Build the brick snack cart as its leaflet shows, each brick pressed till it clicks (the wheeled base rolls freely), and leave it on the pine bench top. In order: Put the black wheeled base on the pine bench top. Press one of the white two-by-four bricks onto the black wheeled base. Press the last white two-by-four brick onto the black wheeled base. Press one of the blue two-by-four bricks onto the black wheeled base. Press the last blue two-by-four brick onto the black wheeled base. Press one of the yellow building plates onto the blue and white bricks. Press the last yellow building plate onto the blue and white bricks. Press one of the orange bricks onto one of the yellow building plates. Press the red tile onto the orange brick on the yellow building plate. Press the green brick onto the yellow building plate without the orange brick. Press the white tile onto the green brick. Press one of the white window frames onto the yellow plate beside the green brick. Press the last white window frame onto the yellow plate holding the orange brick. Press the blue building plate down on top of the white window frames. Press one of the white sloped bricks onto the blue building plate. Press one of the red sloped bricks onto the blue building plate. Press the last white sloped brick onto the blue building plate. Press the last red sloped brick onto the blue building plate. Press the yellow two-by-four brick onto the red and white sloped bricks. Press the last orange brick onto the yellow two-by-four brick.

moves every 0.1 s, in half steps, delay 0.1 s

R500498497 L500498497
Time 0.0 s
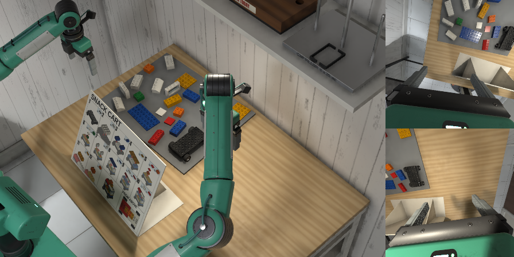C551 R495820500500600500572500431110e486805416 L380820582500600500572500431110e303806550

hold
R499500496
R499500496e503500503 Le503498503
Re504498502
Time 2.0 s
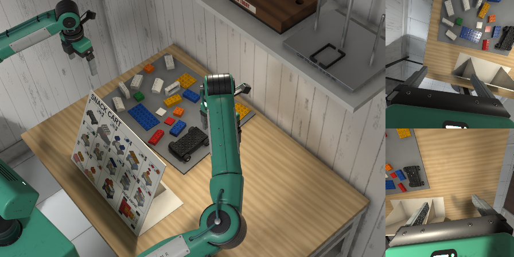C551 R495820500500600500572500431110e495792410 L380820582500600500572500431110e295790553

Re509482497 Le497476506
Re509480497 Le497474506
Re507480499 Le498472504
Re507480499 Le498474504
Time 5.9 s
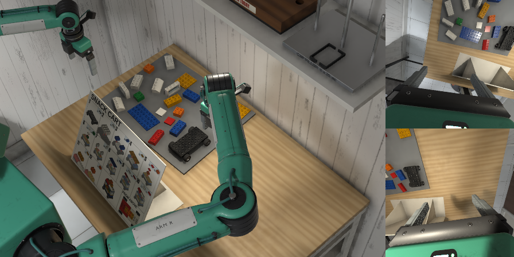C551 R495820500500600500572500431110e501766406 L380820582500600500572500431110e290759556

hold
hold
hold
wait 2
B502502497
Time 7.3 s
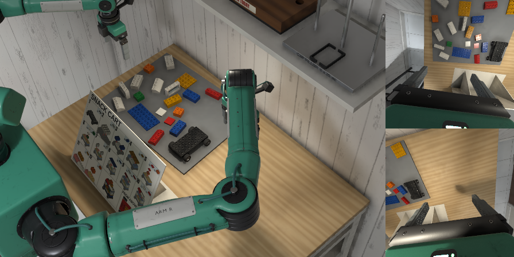C551 R513820503500600500559500419110e502766411 L415820605500600500559500419110e327759600

B546538450
B541534456
B533528464
B524521473
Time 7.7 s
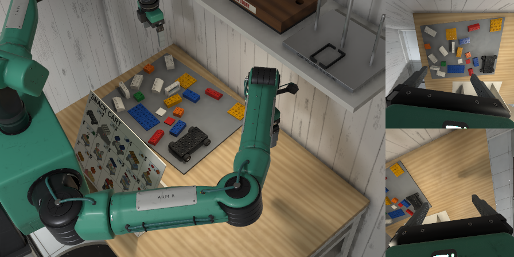C551 R526820504500600499548500412110e503766412 L442821618500600499548500412110e349759619

B514512484
hold
hold
hold
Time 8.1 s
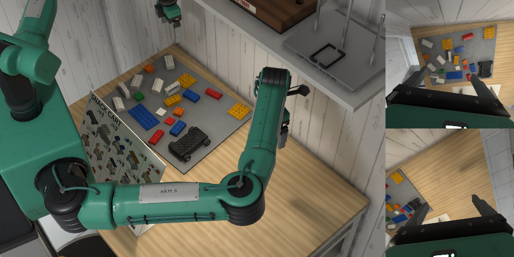C551 R532820503500600500543500410110e504766413 L454820621500600500543500410110e360759628

hold
hold
hold
hold
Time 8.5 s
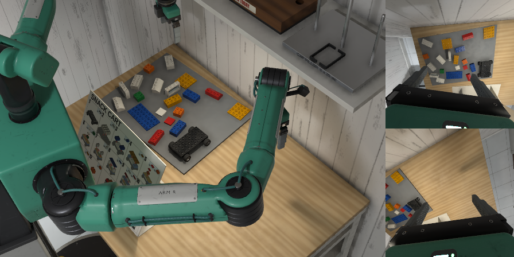C551 R532820503500600500543500410110e504766413 L454820621500600500543500410110e360759628

hold
hold
hold
R508500477 L504510479500498500500
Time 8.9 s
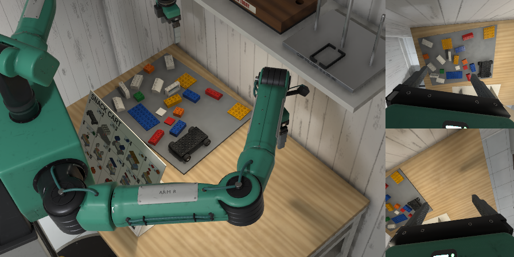C551 R531820503500600500543500410110e504766413 L453820621500600500543500410110e360759628

R518502454 L510526456500496500464
R525500429 L510538435500494500500
R527498416 L510548423500490500500
R527496409 L508556416500490500500e544510494
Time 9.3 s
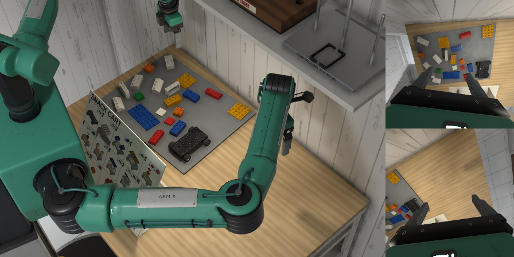C551 R535820495500600500543500410110e504767406 L455825613500600500546500411074e363761628

R530496406 L510562410500490500500e552512492
R532496400 L511562409500490500500e556514490
R532498400 L511560412499490498500e555514488
R536498400 L511560412499490498500
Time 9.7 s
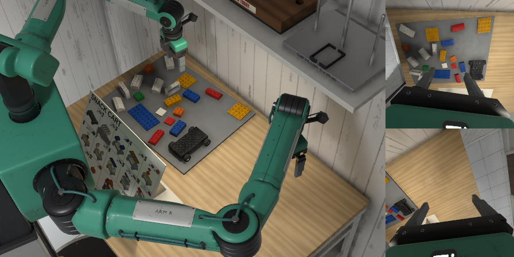C551 R542820475500600500543500410110e501767391 L458838595499600500553500415074e373763627

R540496403 L511560412500490500500
R535498410 L510560415500490500500
R528500418 L509560417500490500500
R520500432e485496469 L512562418499490498500
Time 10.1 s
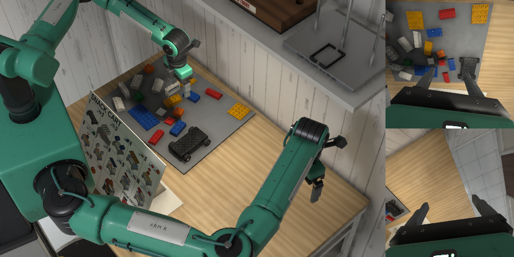C551 R550820455500600500543500410110e496769378 L461852576499600500559501419074e386767623

R514500447e495494487 L514568419499490498500e575534466
R509498470e494500490 L514568422499490498500e574534464
L512564427500490500500
L507562439500492500500
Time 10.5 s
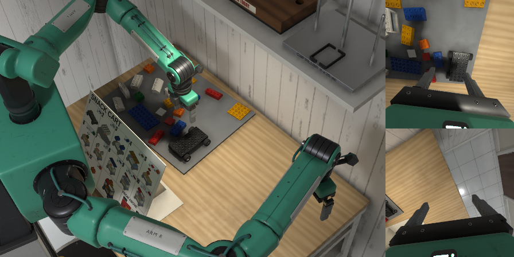C551 R554820443500600500543500410110e494768372 L464866559500600500565500424074e400774616

L504558454499496498500
L501546477499498498500
L499540494
L497528502
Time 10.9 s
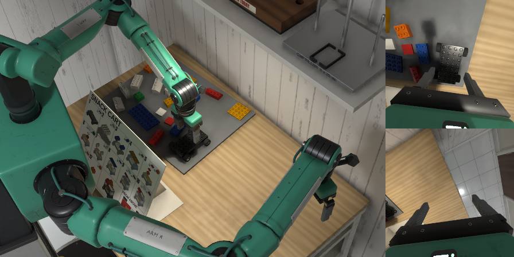C551 R554820443500600500543500410110e494768372 L466879549500600500568500427074e409784610

L497516502
hold
L498500501
hold
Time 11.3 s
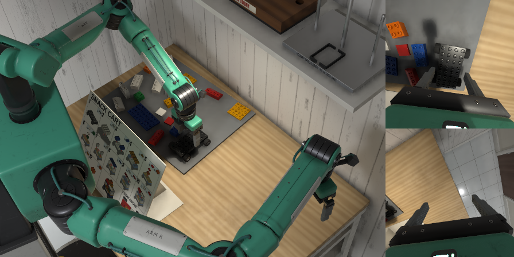C551 R554820443500600500543500410110e494768372 L466883549500600500568500427074e409785610

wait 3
R496496500 L496498500
R494496501 L494496501
hold
hold
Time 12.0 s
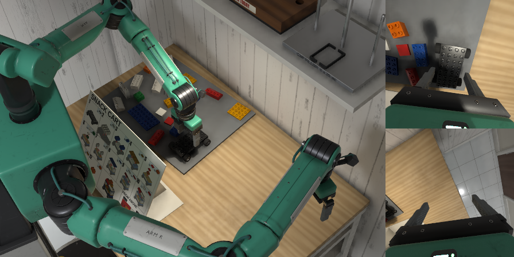C551 R554820443500600500543500410110e494768372 L466882549500600500568500427074e409785610

hold
L499512503e508504493
L497524504
L497528504
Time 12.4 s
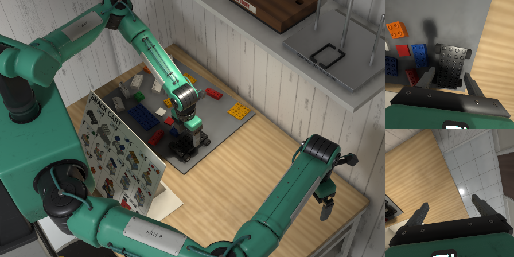C551 R554820443500600500543500410110e494768372 L466884550500600500568500427074e409785610

L497524502
L497516502
L497510502
hold
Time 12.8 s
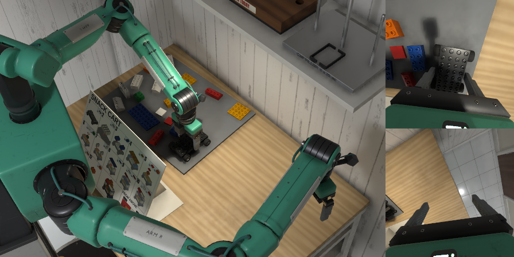C551 R554820443500600500543500410110e494768372 L466889550500600500568500427074e410788609

hold
L498498501500500500460
L498498501500500500460
L497498499500500500460
L497498499500500500490
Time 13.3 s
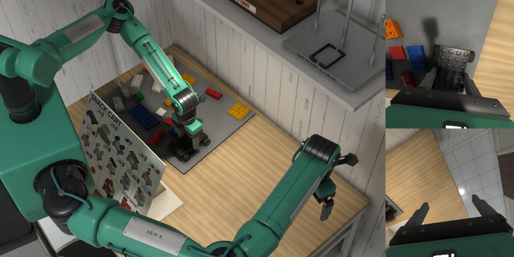C551 R554820443500600500543500410110e494768372 L466889550500600500568500427063e410789609

L498498501499500498490
L498498501499500498490
hold
hold
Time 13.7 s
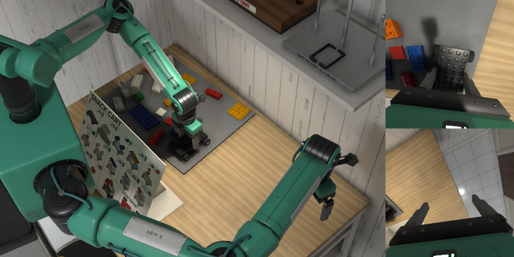C551 R554820443500600500543500410110e494768372 L466889550500600500568500427062e409789609

hold
hold
L505480497500508500500
L515464490500520500500
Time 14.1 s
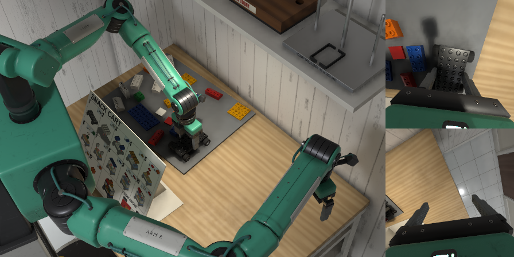C551 R554820443500600500543500410110e494768372 L466889550500600500567500426062e410788609

L531460478500536500500
L543468467500548500500e543480467
L551474460500556500500
L551480460502560499500
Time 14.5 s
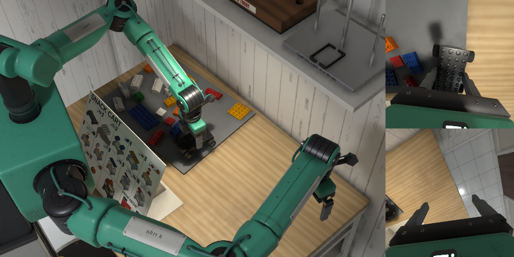C551 R554820443500600500543500410110e494768372 L473882545500600500544500410062e417784604

L553486464501562497500
L552492466499560498500
L552496466500560500500e540508453
L553496464500560500500e543506446
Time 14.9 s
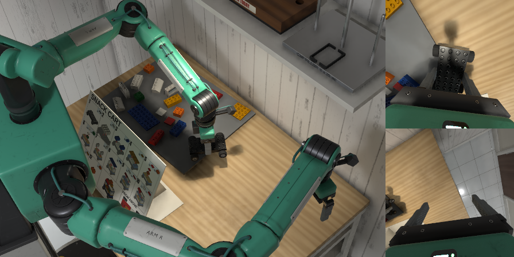C551 R554820443500600500543500410110e494768372 L484880538500600500505500400062e424784597

L553500464499562498500e538508449
L551504465499562498500
L551510467502560499500
L551516467502556499500
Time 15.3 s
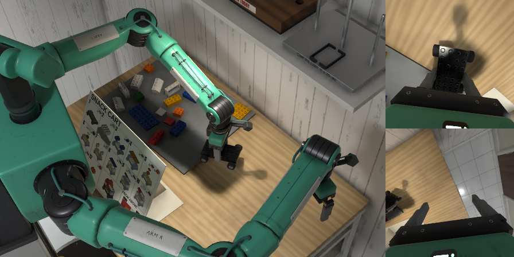C551 R554820443500600500543500410110e494768372 L497881529500600500456500410062e434787583

L543522474499548498500
L533528482499538498500
L516532491499520498500e512526468
L503530498e508520477
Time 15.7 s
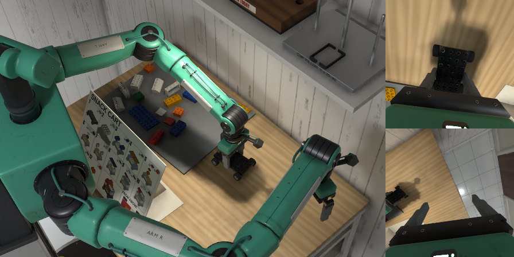C551 R554820443500600500543500410110e494768372 L506885525499600500431500428062e437792576

L497524504
L497516502
L497510499
L498504501
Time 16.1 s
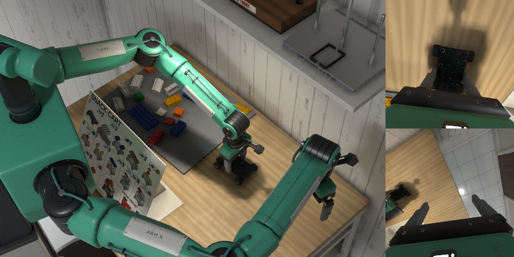C551 R554820443500600500543500410110e494768372 L506891524500600500429500429062e438795574

L498502501500502500500
hold
L497500502500500500500
hold
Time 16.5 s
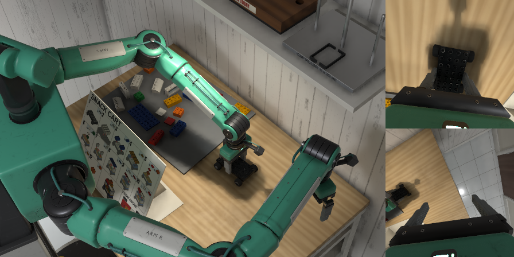C551 R554820443500600500543500410110e494768372 L507892524500600500429500430062e438796573

hold
L497498502
L497496502500500500514
L497496502500500500509
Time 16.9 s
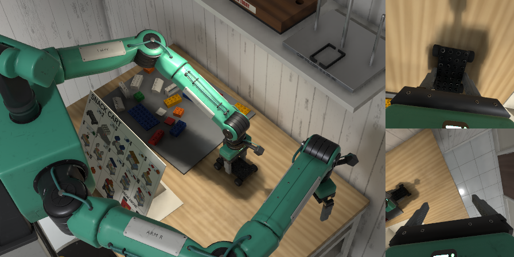C551 R554820443500600500543500410110e494768372 L507892524500600500429500430062e438796573

hold
hold
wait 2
L498490501
L497480502
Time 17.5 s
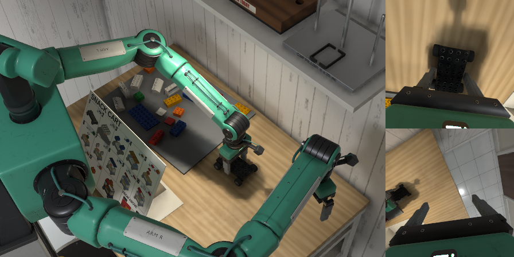C551 R554820443500600500543500410110e494768372 L506891524500600500429500430071e438795574

L490468515500496500500
L483464532500494500500
L474466560500488500500
L464472579500484500491e465476565
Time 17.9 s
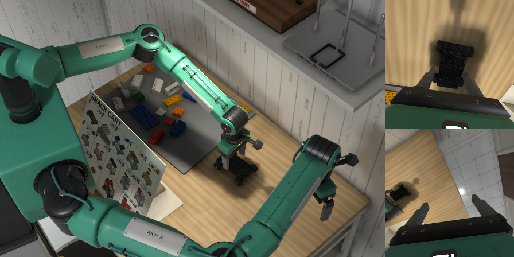C551 R554820443500600500543500410110e494768372 L505886528500600501431500428071e437792578

L456476593500482500500e456472573
L452478595498480501500e452476570
L452480595498480501500e447480569
L454484594500480500500e445484562
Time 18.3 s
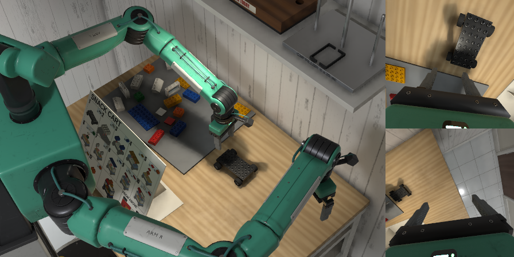C551 R554820444500600500543500410110e494768372 L495880548500600500442500418062e424784597

L454486594500480500500e442488560
L453488592500480500500e440488556
L451492593501478502500e439492550
L451492598501478502500e438492548
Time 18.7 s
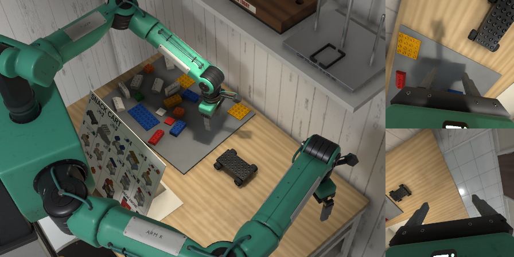C551 R554820443500600500543500410110e494768372 L485878568500600500455500411062e410781610

R497496502 L453490597500480500500e439490543
L450490596500480500500e434496541
L454486599500480500500e435490536
L453494601500480500500e440496531
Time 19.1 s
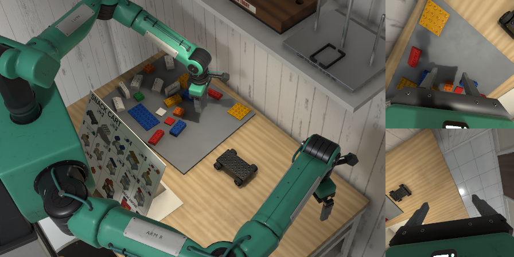C551 R554820444500600500543500410110e494768372 L477876586500600500468500405062e399779617

L453498601500480500500e444498527
L452496602500480500500
L453492601500480500500
L452494602500480500500
